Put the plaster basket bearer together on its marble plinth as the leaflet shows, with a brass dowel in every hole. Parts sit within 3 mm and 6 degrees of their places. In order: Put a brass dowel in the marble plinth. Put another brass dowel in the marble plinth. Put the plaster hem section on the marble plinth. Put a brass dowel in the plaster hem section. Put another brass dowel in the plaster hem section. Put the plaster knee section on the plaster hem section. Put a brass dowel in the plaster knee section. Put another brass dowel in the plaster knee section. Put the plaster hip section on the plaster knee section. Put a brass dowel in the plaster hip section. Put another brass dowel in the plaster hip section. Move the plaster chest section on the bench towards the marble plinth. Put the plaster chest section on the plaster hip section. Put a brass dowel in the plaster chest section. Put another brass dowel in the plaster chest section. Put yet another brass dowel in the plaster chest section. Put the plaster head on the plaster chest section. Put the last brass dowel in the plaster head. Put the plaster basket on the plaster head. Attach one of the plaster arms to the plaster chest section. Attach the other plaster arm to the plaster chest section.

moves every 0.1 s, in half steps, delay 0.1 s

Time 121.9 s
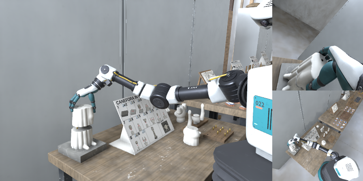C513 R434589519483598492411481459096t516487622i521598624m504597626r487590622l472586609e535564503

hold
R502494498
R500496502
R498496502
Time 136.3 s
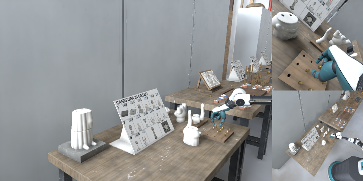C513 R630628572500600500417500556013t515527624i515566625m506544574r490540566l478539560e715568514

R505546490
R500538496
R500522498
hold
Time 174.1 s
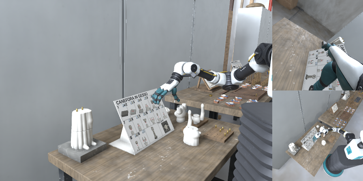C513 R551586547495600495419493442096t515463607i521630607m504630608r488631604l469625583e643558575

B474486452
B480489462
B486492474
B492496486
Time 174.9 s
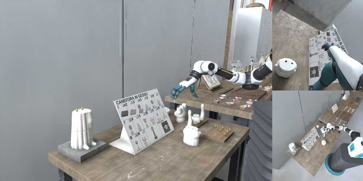C513 R576586568494600496411493454096t515463607i521630607m504630608r488631604l469625583e677559582

hold
hold
hold
hold
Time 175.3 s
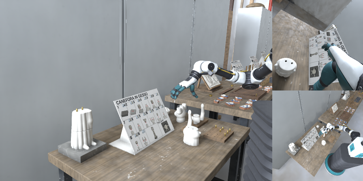C513 R576586568494600496411493454096t515463607i521630607m504630608r488631604l469625583e677558583

R511514485500496500500t500504504i500494506m500494506r500494505l501496505
R524534469500490498500t500512509i500488510m500488510r500488510l502491510
R539554452502484498500i500487510m500488510
R550566441502480500500t500510507i500485510m500487509r500489509l502490509
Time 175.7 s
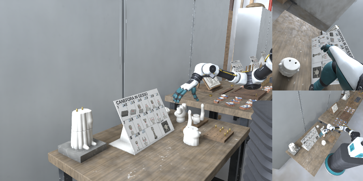C513 R579590565495600496413494452096t516467610i521625612m504625613r488625609l470621588e680558582

R558574433500480500500t500506504i500488508m500488508r500488508l501489509
R560574434500480500500t500504503i500494504m500494504r500495503
R556562441500484502500t499504502i500495502m500495502r500494503
R549550453500486502500t499505503i500498501
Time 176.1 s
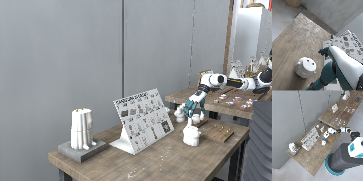C513 R591606552495600496421494439096t516479618i521610622m504611624r488612619l472608600e689564578

R530544472t500505503i500498501m500499501
R513540485498496500500t500500499i500497501m500498501
R502524494t500501500i500499500m500499500
Rt500502501
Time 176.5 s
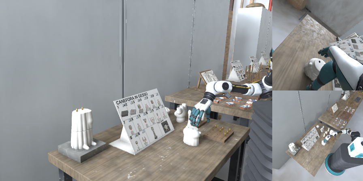C513 R597615547494600495424493435096t515483620i521606624m504608624r488609620l472607601e696569572

Rt500504502m500501500
R500498498t500502501i500501500m500501500
hold
R490492499
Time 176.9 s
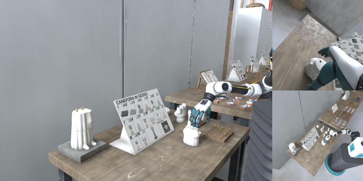C513 R597616547495600495425493435096t515486622i521608623m504609624r488609620l472607601e696570571

R476482501500498500500
R458478505
R445484513502500500500
R441492514
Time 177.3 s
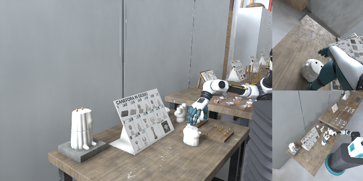C513 R592613548495600495425493434096t515485622i521608623m504609624r488609620l472607601e691573569

R449496511500502500500
R464504506
R482516503
R494518500
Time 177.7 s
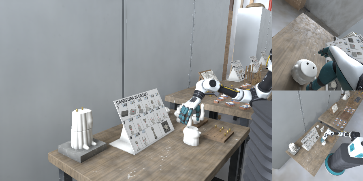C513 R582614550495600495424493435096t515485622i521608623m504609624r488609620l472607601e680581562

hold
R500500498
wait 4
R498498500
hold
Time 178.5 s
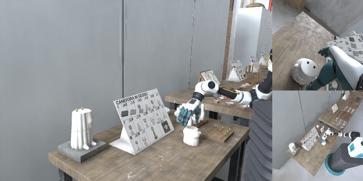C513 R582616550495600495424493435096t515485622i521608623m504609624r488609620l472607601e679582560

hold
hold
R509512491500508500500
R517530483500514500500
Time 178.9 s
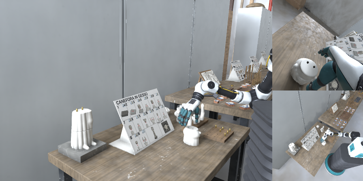C513 R582616550495600495424493435096t515485622i521608623m504609624r488609620l472607601e678582560

R517550483500512500500
R509560489
R502560494
R500548496
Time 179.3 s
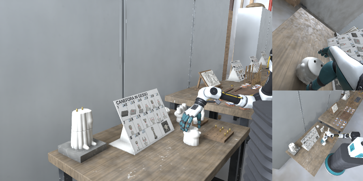C513 R584625548494600495420493441096t515485622i521608623m504609624r488609620l472607601e683586553

R500528498
hold
hold
hold
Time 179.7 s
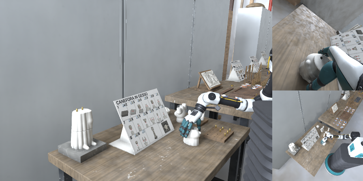C513 R584632548494600495420493441096t515485622i521608623m504609624r488609620l472607601e682588550

Rt500505502i500494502m500495501r500495501l500495503
hold
hold
Ri500495501m500494501r500494500
Ri500494500
